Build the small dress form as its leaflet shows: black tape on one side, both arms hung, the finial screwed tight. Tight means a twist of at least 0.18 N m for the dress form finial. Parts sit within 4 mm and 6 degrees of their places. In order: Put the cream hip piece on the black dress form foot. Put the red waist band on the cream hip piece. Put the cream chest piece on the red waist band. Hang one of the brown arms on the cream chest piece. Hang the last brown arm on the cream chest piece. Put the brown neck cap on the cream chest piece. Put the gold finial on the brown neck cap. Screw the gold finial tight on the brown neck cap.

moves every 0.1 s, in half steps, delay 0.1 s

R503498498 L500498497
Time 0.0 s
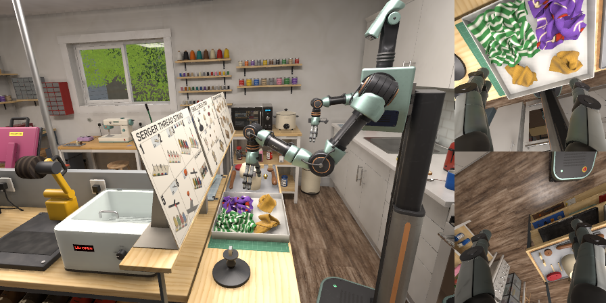C517 R646606665500600500453500412126t500425646i512574647m488574647e723536648 L526616516500600500547500588126t500575645i512426647m488426647e592584482

R502500489496504501500 L497492510502496503500
R498504477490510503500 L490480527506488508500
R492506466484516505500 L484468546508480514500
R491506460478522506500 L482462560510474517500
R490506455475526506500 L479458570513472518500
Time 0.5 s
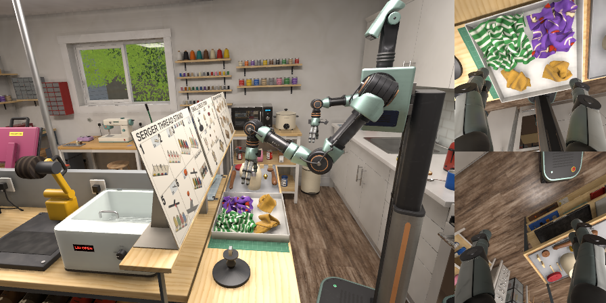C517 R644607659497599490445490417126t500425646i512574647m488574647e723539647 L523612524493600504537499593126t500575645i512426647m488426647e592584486

R490504455474526504500 L479458570513472518500
R489500458474524504500 L482464557510476517500
R488498457474526504500 L486472542508482514500
R487498458474524502500 L492482523506490508500
R487496458472524503500
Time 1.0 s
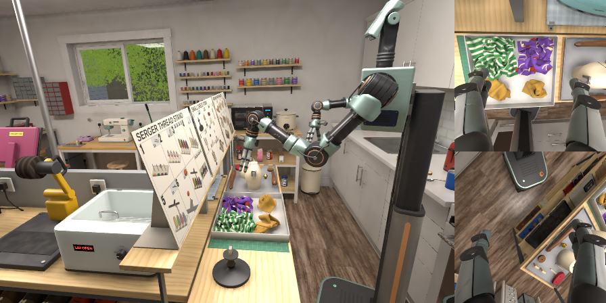C517 R640608648488594468428470438126t500425646i512574647m488574647e723541646 L517602540477597510517494598126t500575645i512426647m488426647e594581500

R485496459472526503500
R485496462474526502500 L501500494500500500500
R483496463472524503500
R484496465472524503500
R485496466472524503500
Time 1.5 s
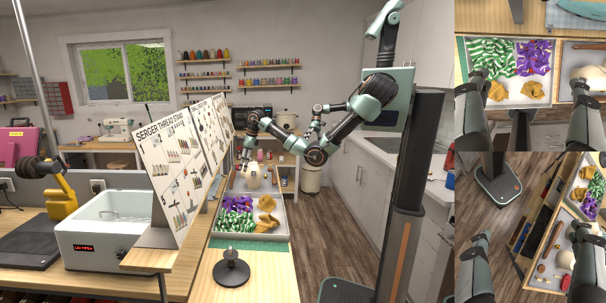C517 R635607638477583449417455466126t500425646i512574647m488574647e724546644 L517602541476597510516494599126t500575645i512426647m488426647e594580501

R482496466472524503500
R482496466472524503500
R482496469472524503500
R482496471472524503500
R482498471472524503500
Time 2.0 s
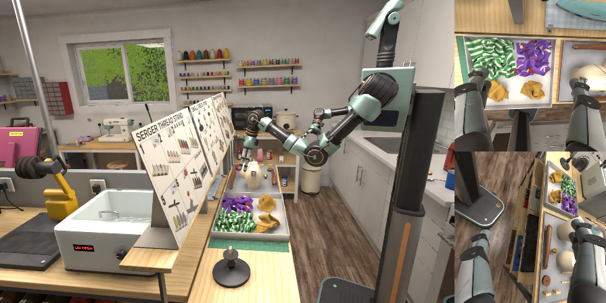C517 R629607629462566436414449499126t500425646i512574647m488574647e725550641 L517602541476597510516494599126t500575645i512426647m488426647e594580501

R483498470474524502500
R484498472474524502500
R484500475472524503500
R484502475472524503500
R484502475474524502500
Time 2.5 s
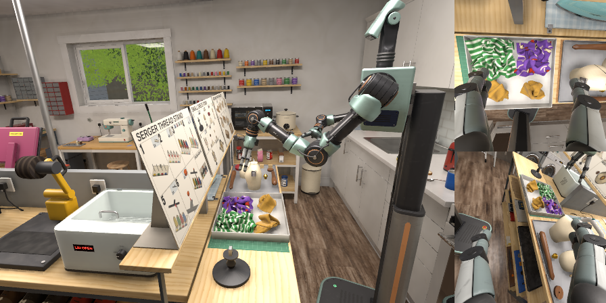C517 R624606622445548431418452532126t500425646i512574647m488574647e728556636 L517602541476597510516494599126t500575645i512426647m488426647e594580500

R484502475474526502500
R487502475472526503500
R488502474472524503500
R488504474474524502500
R488502474474524502500
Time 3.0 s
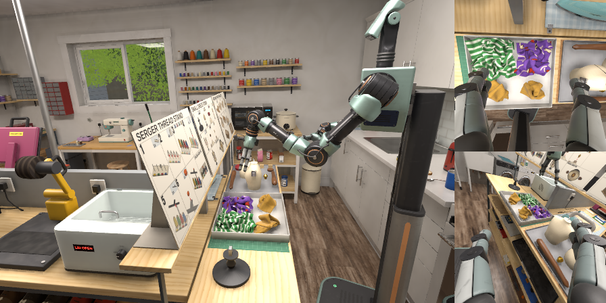C517 R619607616429529436430463561126t500425646i512574647m488574647e731563628 L517602541476597510516494599126t500575645i512426647m488426647e594580501

R488502474472524503500
R489500471472524503500
R489498471472524503500
R490496473472522503500
R490494475472522503500
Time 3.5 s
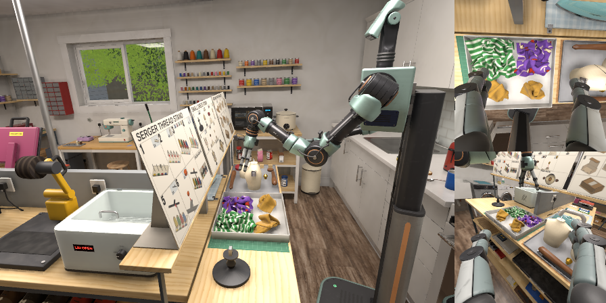C517 R615607610415512449448481583126t500425646i512574647m488574647e735571615 L517602541476597510516494599126t500575645i512426647m488426647e594580501

R492492479472520503500
R493492483475518503500
R495492489482514503500
R499496491488508501500 L502498499
hold
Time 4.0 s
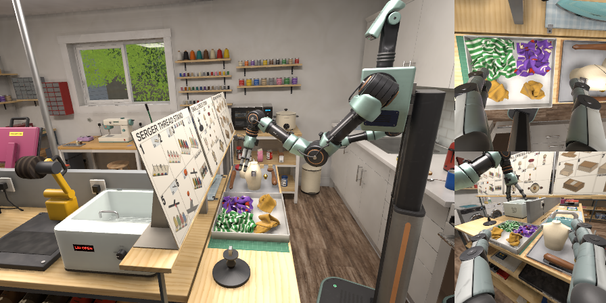C517 R613606606407500462462499593126t500425646i512574647m488574647e736576603 L517602541476597510516494599126t500575645i512426647m488426647e594580501

R502498499
hold
hold
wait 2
R501496494 L502496493
hold
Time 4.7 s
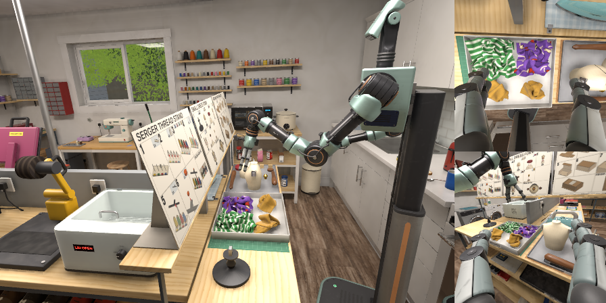C517 R613606606407500462462500593126t500425646i512574647m488574647e736576602 L517602541476597510516494599126t500575645i512426647m488426647e594580501

R502496496
hold
hold
B501499500
B504495497
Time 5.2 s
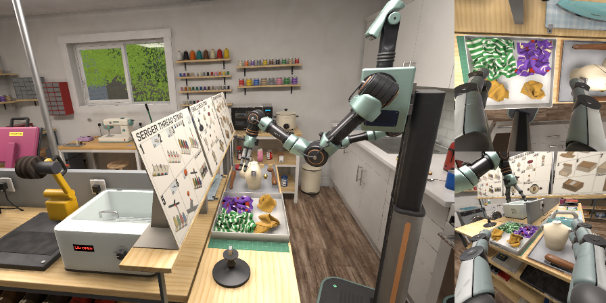C517 R613605605407500462462500593126t500425646i512574647m488574647e737576602 L517602540476597510516494599126t500575645i512426647m488426647e594580500

B510486492
B516477487
B523468482
B528461478
B532454475
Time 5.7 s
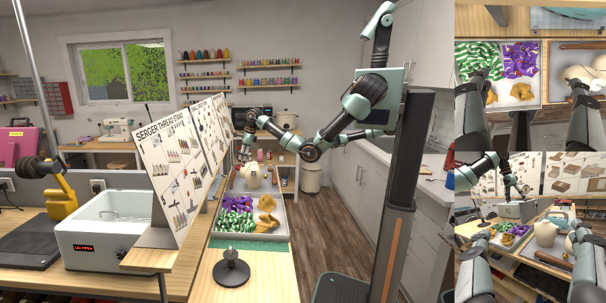C517 R615605621406500467467500594126t500425646i512574647m488574647e738576610 L517602560477597512520493598126t500575645i512426647m488426647e592580515

B535450472
B537447470
B537447470
B536447470
B534450472
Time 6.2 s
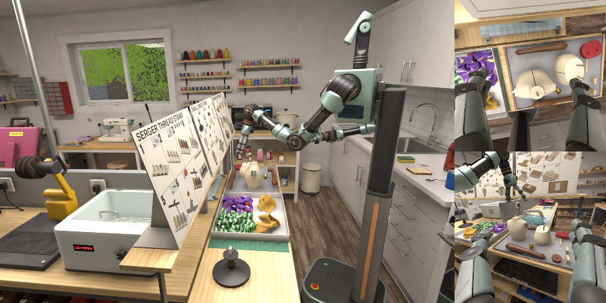C517 R624605663403500477477500597126t500425646i512574647m488574647e745576637 L519602613478597514531494595126t500575645i512426647m488426647e589580557

B533453474
B530458476
B524466480
B519473485
B513483491
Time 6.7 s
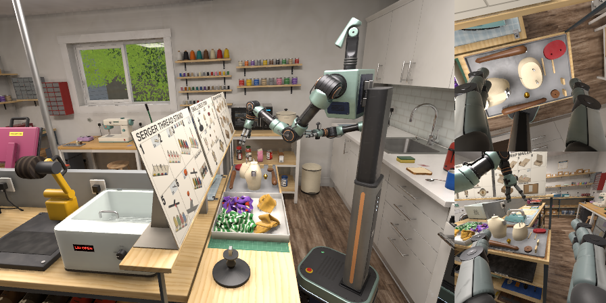C517 R635606695401500486486500599126t500425646i512574647m488574647e753576659 L526602655479597515539494592126t500575645i512426647m488426647e591580595

B506492495
R499496488
hold
hold
hold
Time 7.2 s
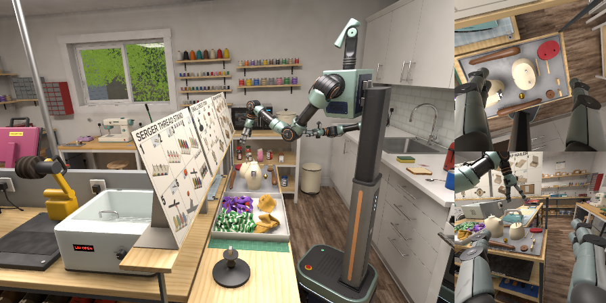C517 R636605698401500487487500599126t500425646i512574647m488574647e755576663 L527602659480597516540494591126t500575645i512426647m488426647e591581602

hold
hold
hold
hold
hold
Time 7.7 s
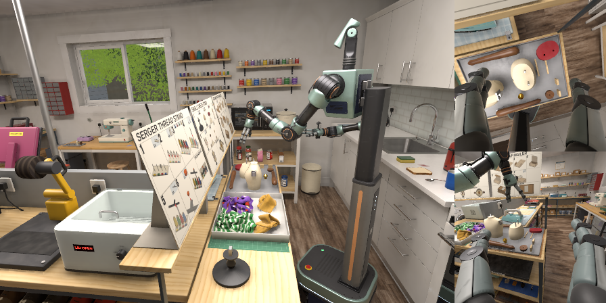C517 R636605699401500487487500599126t500425646i512574647m488574647e755576663 L527602661480597516541494591126t500575645i512426647m488426647e591580602

L504514492498494497500
L509532491496488491500
L510548490493482488500
L512556486492478486500
L515560484491476484500
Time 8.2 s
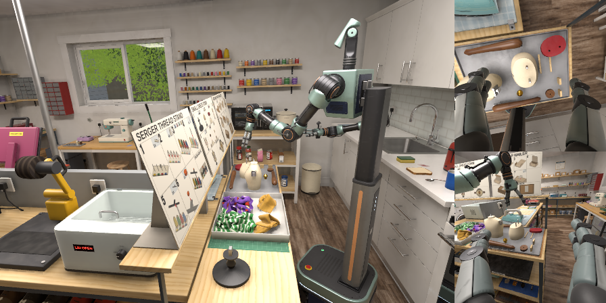C517 R636605699401500487487500599126t500425646i512574647m488574647e755576663 L529610659485598510530495595126t500575645i512426647m488426647e591581601

L515562484491476484500
L514562485491478484500
L512558486492480486500
L509548489496486491500
L505536494499492496500
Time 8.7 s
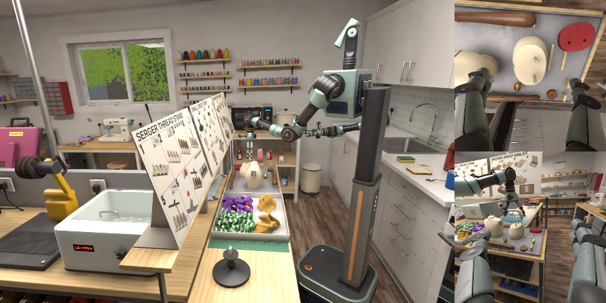C517 R636605699401500487487500599126t500425646i512574647m488574647e755576663 L533627655498600500510500600126t500575645i512426647m488426647e591581600

L504520495499496498500
hold
hold
hold
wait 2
L499520498
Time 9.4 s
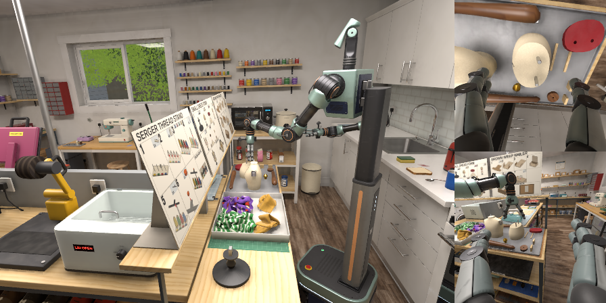C517 R636605699401500487487500599126t500425646i512574647m488574647e755576663 L534631654500600499507501600126t500575645i512426647m488426647e591581600

L497544500
L494562499500502500500
L494570499
L499570498
L500562497503500500500
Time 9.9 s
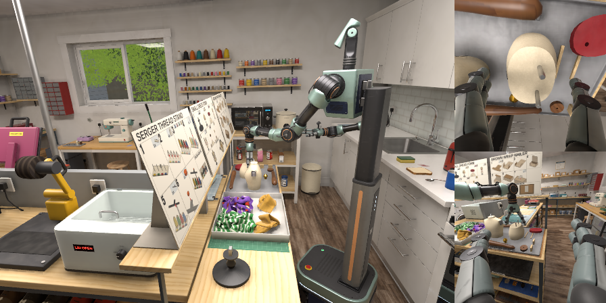C517 R636605699401500487487500599126t500425646i512574647m488574647e755576663 L532646655500600499508501600126t500575645i512426647m488426647e590581600

L500550497
L502534499
L502518499
hold
hold
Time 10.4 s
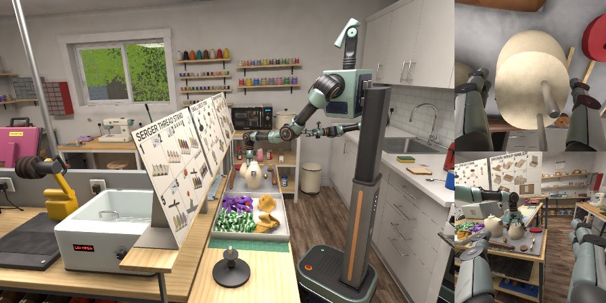C517 R636605699401500487487500599126t500425646i512574647m488574647e755576663 L532656655500600500508500600126t500575645i512426647m488426647e588579601

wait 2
Lt500492500i500509500m500509500
Lt500488500i500512500m500512500
Lt500489500i500511500m500511500
Lt500491499i500511499m500511499
Lt500493500i500504500m500504500
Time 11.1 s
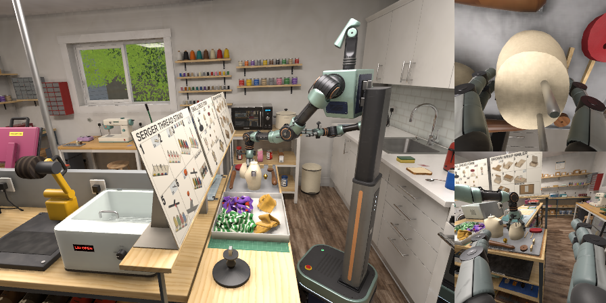C517 R636605699401500487487500599126t500425646i512574647m488574647e755576663 L532656655500600500508500600108t500564646i512438647m488438647e588580601

Lt500506500i500504500m500499500
Lt500491503i500509502m500510502
Lt500475503i500521502m500522502
Lt500460500i500530500m500532500
Li500530499
Lt500459497i500532498m500532498
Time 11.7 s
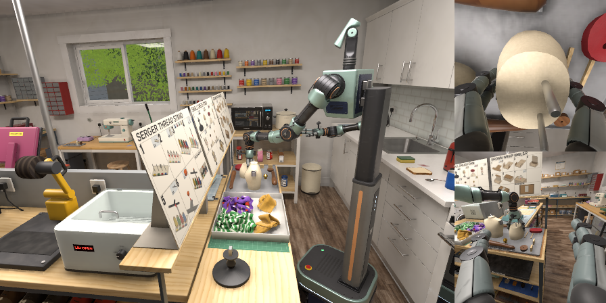C517 R636605699401500487487500599126t500425646i512574647m488574647e755576663 L532656655500600500508500600101t500562647i512444647m488443648e588580601

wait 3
Lt500461498i500531498m500531498
Lt500463499i500529499m500529499
L502500499t500464499i500528499m500528499
Lt500466499i500527499m500527499
L503500500i500526499m500526499
Lt500467500m500525499
Lt500468500i500525499
Lt500469501i500524500m500524500
L500496497t500465499i500527499m500527499
L500472497t500461499i500531499m500531499
L498444501t500460498
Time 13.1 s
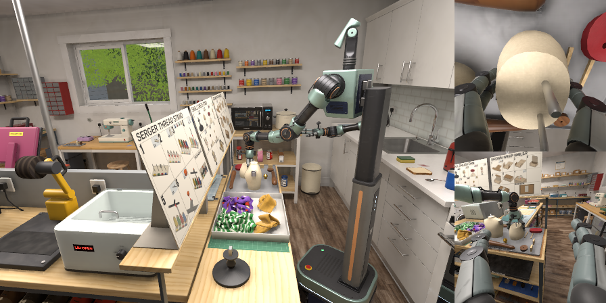C517 R636605699401500487487500599126t500425646i512574647m488574647e755576663 L533656655500600500508500600101t500562646i512444647m488443647e588580601

L499416513506500501500
L502404526513502501500
L502402540518504501500
L500406552521504502500
L501408559523504501500
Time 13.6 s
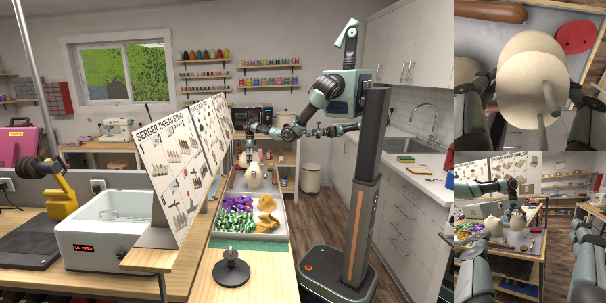C517 R636605698401500487487500599126t500425646i512574647m488574647e755576663 L533635661499600509510492599101t500562646i512444647m488444647e590581601

L502410560524504502500
L505410561524506502500
L508412559524506502500
L506408560525506504500
L508412556525504504500
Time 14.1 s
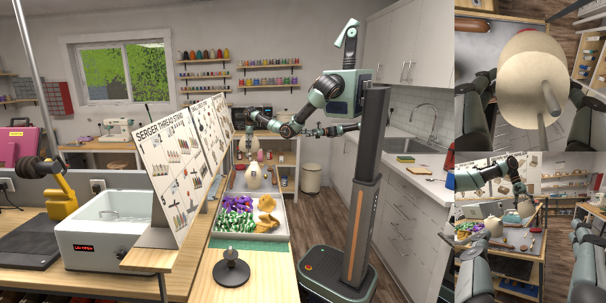C517 R636605699401500487487500599126t500425646i512574647m488574647e755576663 L533611679498595530515470594101t500562646i512444647m488444647e589576607

L510410555525504504500
L510406555526506506500
L512408551525506507500
L513404548525506507500
L513406545525504507500
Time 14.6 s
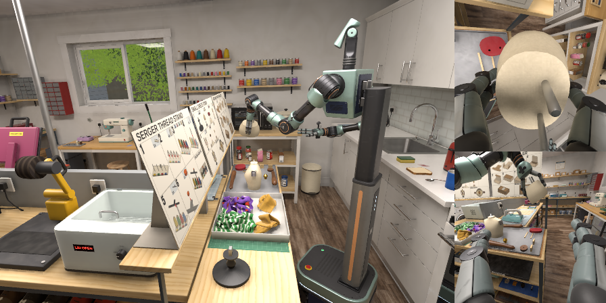C517 R636605699401500487487500599126t500425646i512574647m488574647e755576663 L536586695495585552521450584101t500562646i512444647m488444647e589571614

L510400545525504507500
L509402540523504508500
L510400537523504511500
L509398533524502512500
L504398529524500512500
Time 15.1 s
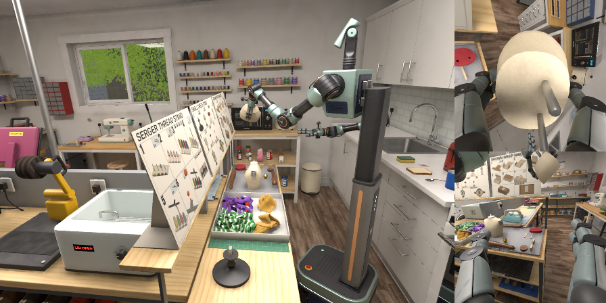C517 R636605699401500487487500599126t500425646i512574647m488574647e755576663 L538560708491572569529435571100t500561646i512444647m488444647e588564621

L498396524524500512500
L493394520523498515500
L479396513524494520500
L469400505523492521500
L454408494519490523500
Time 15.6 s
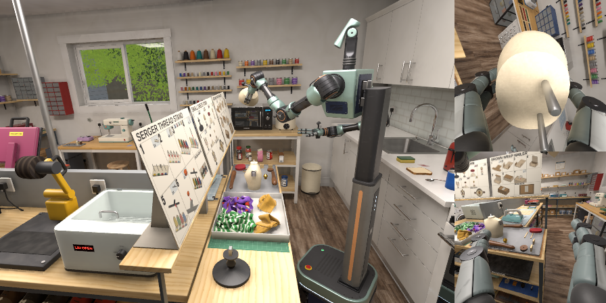C517 R636605699401500487487500599126t500425646i512574647m488574647e755576663 L536531716481553583538426556100t500561646i512444647m488444647e587555626

L437414484517486527500
L426430473514482527500
L420438464512482526500
L417448457507480527500
L416450450504480526500
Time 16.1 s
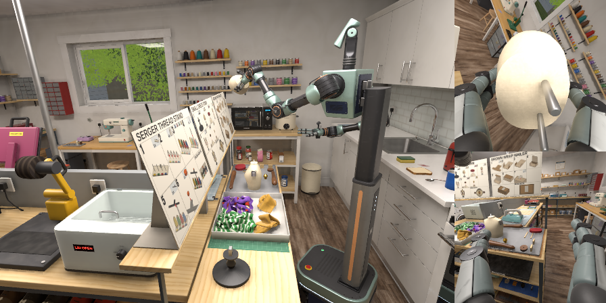C517 R636605699401500487487500599126t500425646i512574647m488574647e755576663 L518510712460534585548429552100t500561646i512444647m488443647e579549624

L421456446503482525500
L430456447505482524500
L447464454504486519500
L465470466501490514500
L483482480
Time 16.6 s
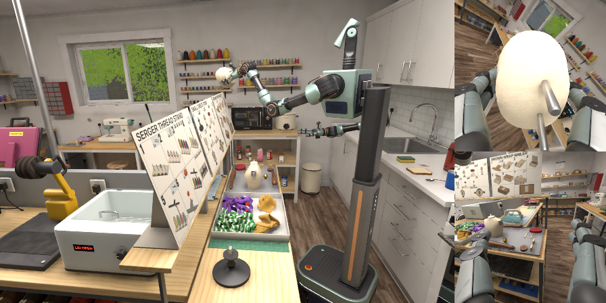C517 R636605699401500487487500599126t500425646i512574647m488574647e755576663 L497498699440520578554439558100t500561646i512444647m488444647e570547618

L497492492501498502500
hold
hold
hold
hold
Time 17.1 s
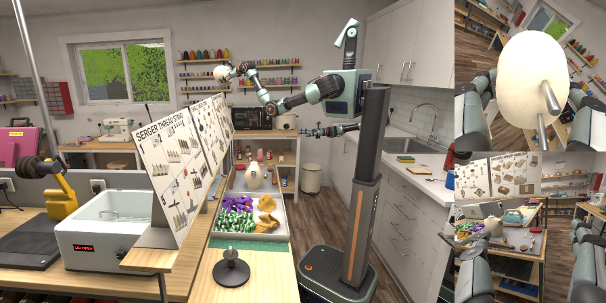C517 R636605699401500487487500599126t500425646i512574647m488574647e755576663 L495496697438518576555440559100t500561646i512444647m488444647e569546617

hold
L504496495
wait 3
B500502503
B499508512
B498517525
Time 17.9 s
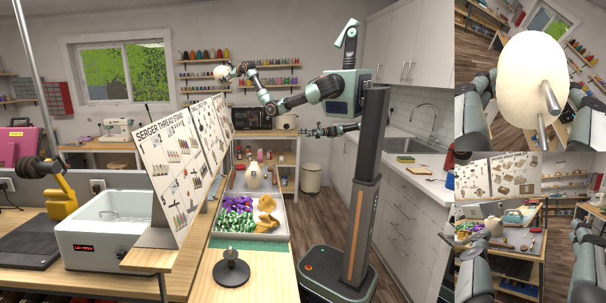C517 R636605698401500487487500599126t500425646i512574647m488574647e755576663 L495496696437518576554441559100t500561646i512444647m488444647e568546617

B497526537
B496534548
B495540558
B494546566
B493548570
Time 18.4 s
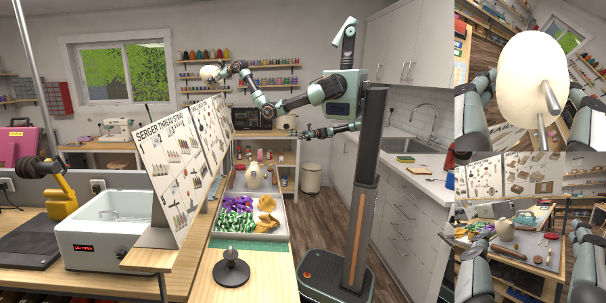C517 R612605678404500472472500596126t500425646i512574647m488574647e735576662 L473496655426518565544441567100t500561646i512444647m488444647e558546587

B492551575
B492551576
B492550573
B493547569
B494543563
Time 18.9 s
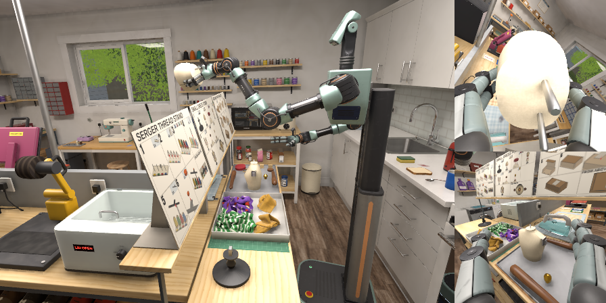C517 R578605634415500447447500585126t500425646i512574647m488574647e701576652 L451496573411518543525440576100t500561646i512444647m488444647e552546532

L506496501 B495536553
B496530543
B498522532
B499512519
hold
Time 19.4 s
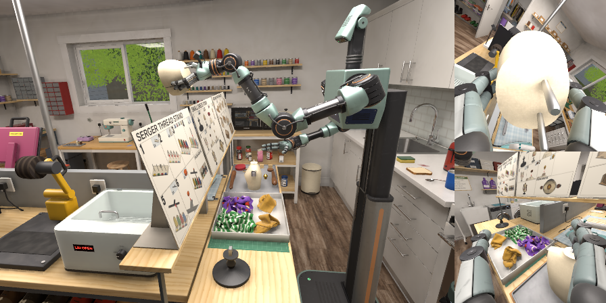C517 R563605598427500432432500573126t500425646i512574647m488574647e680576640 L450496514405518526510440579100t500561646i512444647m488444647e556546494

hold
hold
hold
hold
hold
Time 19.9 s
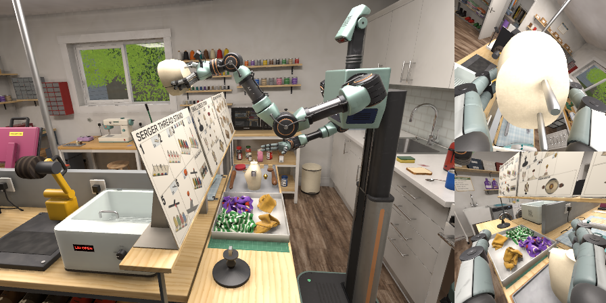C517 R562606598428500431431500572126t500425646i512574647m488574647e679576640 L450496513405518524509441580100t500561646i512444647m488444647e557546492

hold
hold
hold
L506484478502496499500
L508470447504492499500
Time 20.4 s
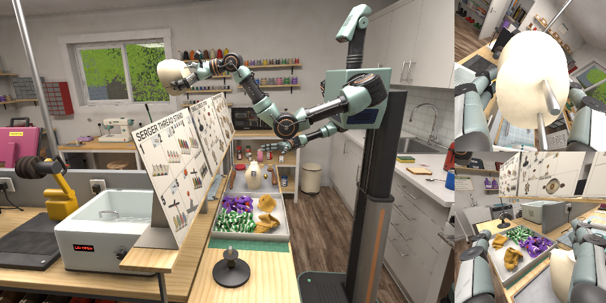C517 R562605597428500431431500572126t500425646i512574647m488574647e679576640 L450496512405518524509440580100t500561646i512444647m488444647e557546492

L512456422506490501500
L516452407506488501500
L521450400507486500500
L524454401506484498500
L527462404505482496500t500460498m500532499
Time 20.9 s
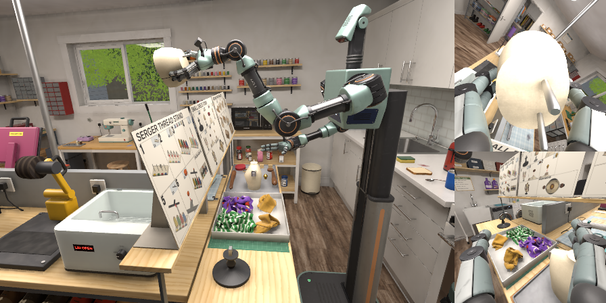C517 R562605597428500431431500572126t500425646i512574647m488574647e679576640 L453486491403518515500436577100t500561646i512444647m488444647e554541479

L529468400505482496500
L530478399504482495500
L532488398505480494500
L535498395506478491500
L535508398506478488500
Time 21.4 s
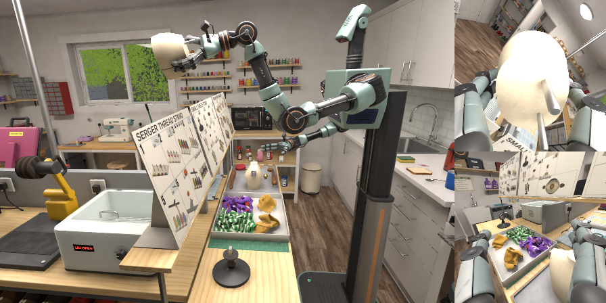C517 R562605597428500431431500572126t500425646i512574647m488574647e679576640 L460479464402522499485433573100t500561646i512444647m488444647e555536463

L536518400505478486500
L535528405504478485500
L536536410505476484500
L538542413506476481500
L538552416505476479500
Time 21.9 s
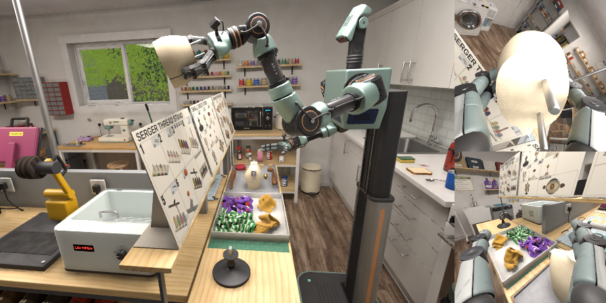C517 R562605597428500431431500572126t500425646i512574647m488574647e679576640 L469486436408535481461433564100t500561646i512444647m488444647e560535447

L537556421505476479500
L539562425506476478500
L540566429506478478500
L541572433507478475500
L540572439506478474500
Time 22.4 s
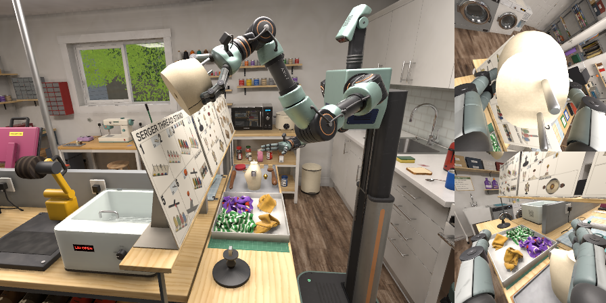C517 R562605597428500431431500572126t500425646i512574647m488574647e679576640 L479504414423554465436441549100t500561646i512444647m488444647e569538435

L540576443504478475500
L541580451504478475500
L540584456506480474500
L539584462508480474500
L538588467508482474500
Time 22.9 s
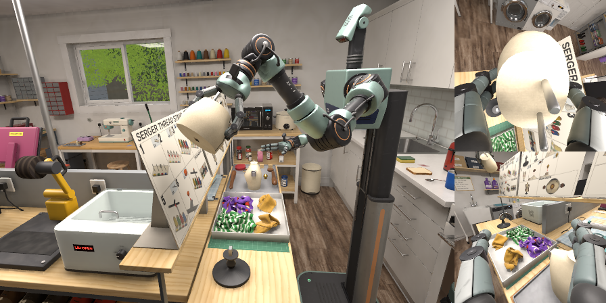C517 R562605597428500431431500572126t500425646i512574647m488574647e679576640 L490527398447572455415457531100t500561646i512444647m488444647e576542429

L540592473506484474500
L536594481507486472500
L533596488508486474500
L530600498510488476500
L528602507512490476500
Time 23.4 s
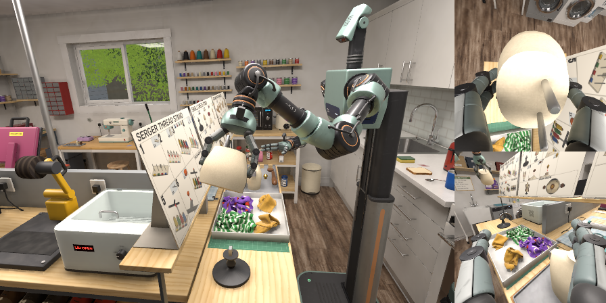C517 R562605597428500431431500572126t500425646i512574647m488574647e679576640 L500553391474585455403478514100t500561646i512444647m488444647e581547427

L522600516515494479500
L516598525514496482500
L512598536515498484500
L506592545518500487500
L500588557519500489500
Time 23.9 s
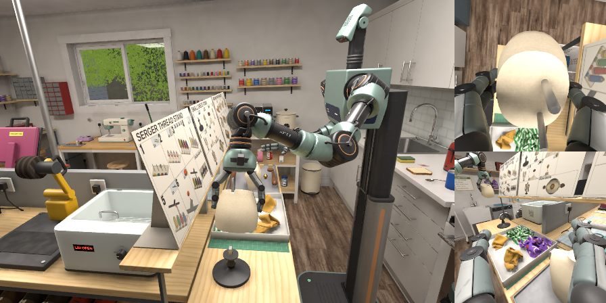C517 R562605597428500431431500572126t500425646i512574647m488574647e679576640 L505582396493594465400496507100t500561646i512444647m488444647e582555431

L493580565521502492500
L487574574521504495500
L483564579520504497500
L480558584522504499500
L480546581523504501500
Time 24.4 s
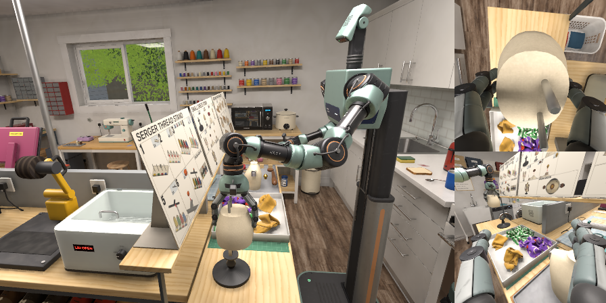C517 R562605597428500431431500572126t500425646i512574647m488574647e679576640 L502605415500599484400502509100t500561646i512444647m488444647e579561441

L485532568518502501500
L490522551514500499500
L496510528508500501500
hold
hold
